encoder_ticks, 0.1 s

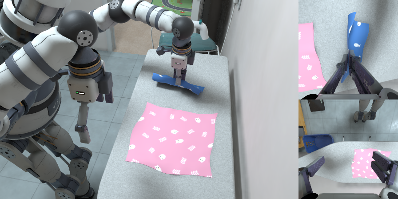R joints 169 40 70 81 -50 -115 42, 371 -249 1102, 0 0 -100, 0 100 0, 120. L joints 145 9 56 52 -55 -94 26, 535 144 939, 1 13 -99, 11 98 13, 2. Torso joints 378. Camera 574 -641 1558, -14 72 -68, 98 19 0
3976,2508,2847,2965,1475,735,2522,120,3693,2150,2683,2639,1424,976,2348,2,378

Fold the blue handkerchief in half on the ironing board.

3978,2508,2848,2964,1475,733,2522,120,3676,2038,2647,2621,1365,952,2410,0,378
